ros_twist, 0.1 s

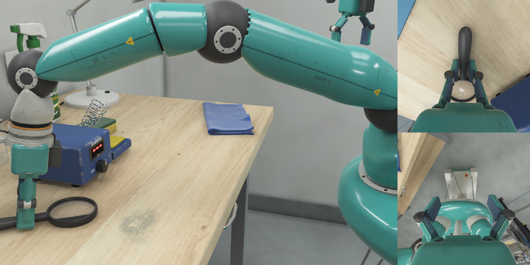R 407 -51 1087, 0 0 -100, 0 -100 0, 96. L 260 798 897, 1 18 -98, 100 -8 0, 20. Camera -407 833 1270, 83 -44 -35, -47 -88 0

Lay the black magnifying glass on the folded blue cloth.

right_twist: {linear: {x: 0.000, y: 0.000, z: 0.000}, angular: {x: 0.00, y: 0.00, z: 0.00}}
right_gripper: {position: 0.096}
left_twist: {linear: {x: 0.000, y: 0.000, z: 0.030}, angular: {x: 0.00, y: 0.00, z: 0.00}}
left_gripper: {position: 0.000}
